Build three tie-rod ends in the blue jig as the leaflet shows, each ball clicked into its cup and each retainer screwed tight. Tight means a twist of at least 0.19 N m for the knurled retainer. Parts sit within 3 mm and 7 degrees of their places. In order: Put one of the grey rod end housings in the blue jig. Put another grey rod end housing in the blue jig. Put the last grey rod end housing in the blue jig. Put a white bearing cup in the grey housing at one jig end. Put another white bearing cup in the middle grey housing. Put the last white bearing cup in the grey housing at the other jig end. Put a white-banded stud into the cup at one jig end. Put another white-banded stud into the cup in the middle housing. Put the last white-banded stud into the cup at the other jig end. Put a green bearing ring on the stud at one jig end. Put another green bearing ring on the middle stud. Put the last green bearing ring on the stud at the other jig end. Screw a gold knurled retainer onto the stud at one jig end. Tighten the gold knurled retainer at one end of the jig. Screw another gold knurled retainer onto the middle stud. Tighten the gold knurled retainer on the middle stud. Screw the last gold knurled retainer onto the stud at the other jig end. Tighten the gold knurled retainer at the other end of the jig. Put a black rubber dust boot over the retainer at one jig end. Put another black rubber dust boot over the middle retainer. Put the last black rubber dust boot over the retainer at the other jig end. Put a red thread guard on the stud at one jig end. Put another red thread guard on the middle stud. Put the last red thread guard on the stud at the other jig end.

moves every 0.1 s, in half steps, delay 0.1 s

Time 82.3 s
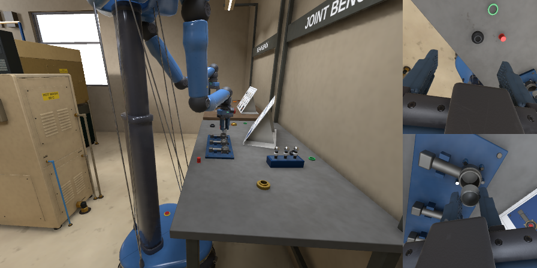C518 R538587537500600499586500551029e498532467 L524550628500600500565500424094e466514578

hold
hold
hold
R500510503
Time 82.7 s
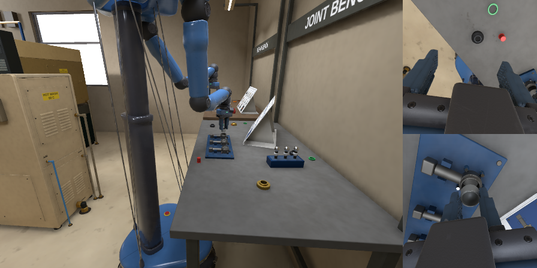C518 R537587539500600500586500552029e499532469 L524550628500600500565500424094e466514578

R500520503
R500524500
R501524498
R501522498
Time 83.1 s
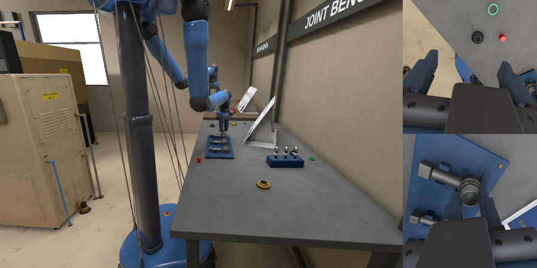C518 R537591539500600500586500552029e499532469 L524550628500600500565500424094e466514578

R500518500
hold
R500502500
hold
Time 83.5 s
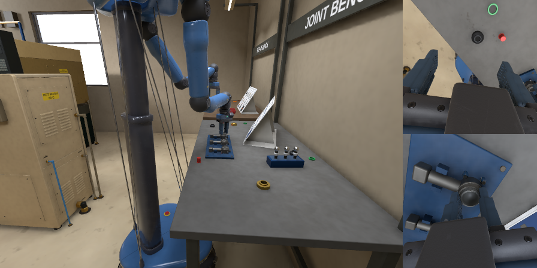C518 R537594539500600500586500552029e499532469 L524550628500600500565500424094e466514578

hold
R498500499500500500515 L489506494
R498498499500500500513 L476516489500498500500
R500488500 L456532479500496500500
R500478500 L439544471500494500500
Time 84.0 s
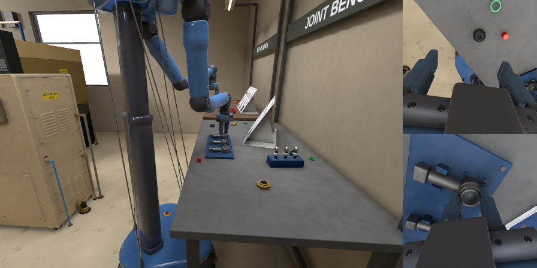C518 R537594539500600500586500552039e499532469 L520552626500600500566500425094e464516577

R498462499 L430552466500494500500
R498452499 L427554464500494500500
R500458500 L428552465500494500500
R500472500 L436548468500496500500
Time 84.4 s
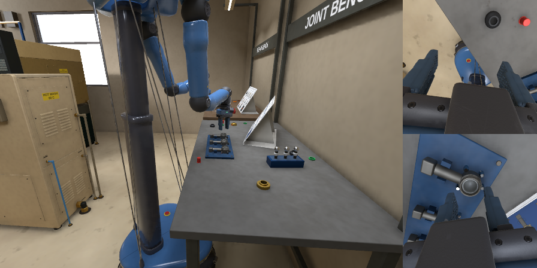C518 R537585539500600500586500552042e499532469 L505564619500600500570500428094e450525567

R500488500 L453536476500496500500
R500498500 L471522485
L485510493
L496502499499500502500
